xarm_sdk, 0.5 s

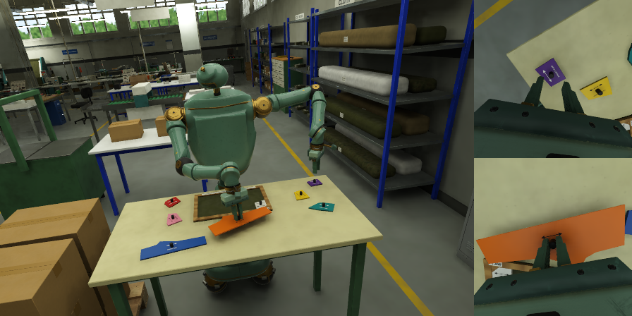R 545 5 54, 16 6 -99, 35 -94 0, 13. L 276 473 89, 0 0 -100, 76 -65 0, 37. Base. Camera 1559 -68 768, -92 9 -39, 13 99 -9
right.set_servo_cartesian([545.5, 5.3, 54.1, 179.7, -9.8, 20.6])
right.set_gripper_position(102)
left.set_servo_cartesian([276.2, 472.8, 88.6, 179.9, -0.1, 49.7])
left.set_gripper_position(287)
base.move(0.0, 0.0, 0.0)

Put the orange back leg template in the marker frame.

right.set_servo_cartesian([459.6, -29.4, 52.9, 180.1, -9.2, 8.5])
right.set_gripper_position(0)
left.set_servo_cartesian([275.9, 472.7, 88.6, 179.9, -0.2, 49.7])
base.move(0.2, 0.0, 0.0)
